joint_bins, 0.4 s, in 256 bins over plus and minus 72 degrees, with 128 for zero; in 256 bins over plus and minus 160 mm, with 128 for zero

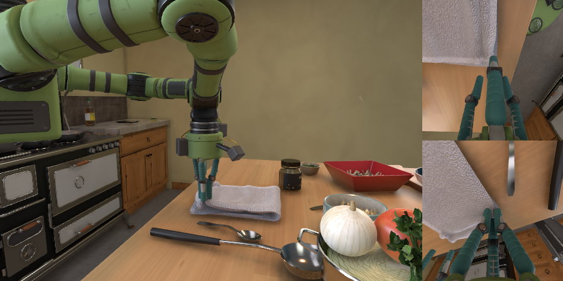R joints 107 49 -124 119 -91 66 107, 405 -205 50, 0 0 -100, -65 -76 1, 7. L joints 83 3 -90 71 87 -87 -33, 489 -57 68, -4 -3 -100, -98 19 4, 43. Torso joints 808. Camera 121 -745 271, 48 86 -15, 87 -49 0

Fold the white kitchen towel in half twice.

128 128 128 128 128 128 128 11 127 118 121 117 125 120 131 130 128
